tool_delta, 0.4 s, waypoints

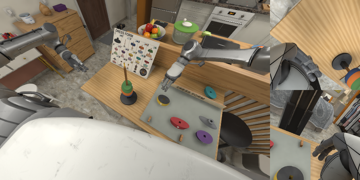R 226 494 331, -3 99 -12, -76 -10 -64, 78, tips 11 4 134, 26 98 136, 7 98 135, -11 43 71. L -329 428 429, 81 7 -59, 6 -100 -4, 27, tips 14 -23 134, 25 -66 137, 7 -67 137, -11 -43 72. Base. Camera 654, 0 86 51, 100 0 0

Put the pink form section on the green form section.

R486450508524494455501t500500500m500500500r500500500 L500500500500500500501t500500500i500500500m500501500r500500500
